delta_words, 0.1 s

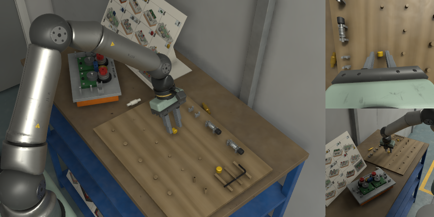R 41 1001 921, 22 94 -25, -74 0 -67, 32. Base. Camera 1040, 0 71 71, 100 0 0

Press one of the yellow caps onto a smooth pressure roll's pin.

R right 2 up 2 near 3 tipaway 13 tipleft 12 open 1 B500500500
